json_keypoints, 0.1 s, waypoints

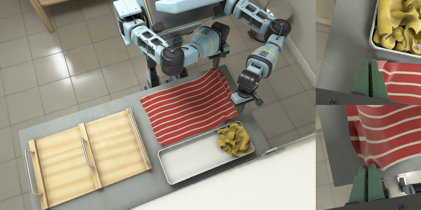R 348 127 97, 38 0 -93, -1 -100 0, 3. L 620 132 97, 37 -1 -93, 0 -100 1, 3. Base. Camera 828 -433 1205, -32 16 -94, 35 93 4
{"right": {"points": [302.6, 127.5, 208.3, 348.1, 138.4, 97.2, 347.9, 115.7, 97.2]}, "left": {"points": [575.4, 132.9, 208.4, 620.0, 120.9, 97.1, 620.0, 143.5, 97.0]}, "base": [0.0, 0.0, 0.000]}

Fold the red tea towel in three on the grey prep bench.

{"right": {"points": [304.3, 120.1, 211.8, 348.5, 131.1, 100.2, 348.4, 108.5, 100.3]}, "left": {"points": [576.5, 127.1, 209.2, 620.8, 115.7, 97.6, 620.8, 138.1, 97.6]}, "base": [0.0, -0.4, 0.000]}
